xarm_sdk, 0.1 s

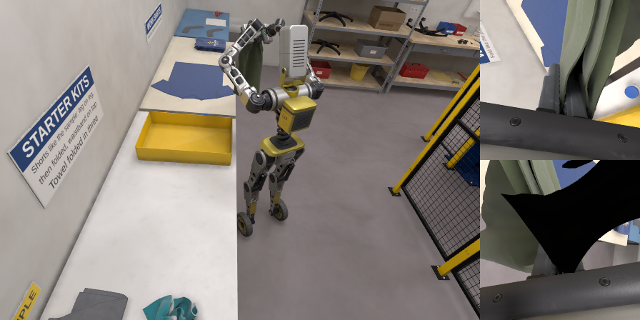R 543 -68 1374, 69 27 -67, 70 -2 71, 6. L 547 55 1378, 72 3 -70, -70 2 -72, 4. Base. Camera -992 993 2010, 60 -42 -68, -48 -87 11
right.set_servo_cartesian([543.2, -67.7, 1374.4, 133.3, -11.7, 100.5])
right.set_gripper_position(48)
left.set_servo_cartesian([546.7, 55.2, 1377.5, -134.2, 2.3, -89.6])
left.set_gripper_position(28)
base.move(0.0, 0.0, 0.0)

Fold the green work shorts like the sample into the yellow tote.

right.set_servo_cartesian([543.9, -66.9, 1374.4, 133.3, -11.7, 100.4])
right.set_gripper_position(33)
left.set_servo_cartesian([547.6, 57.3, 1377.5, -134.2, 2.3, -89.6])
left.set_gripper_position(37)
base.move(2.7, 0.0, 2.7)
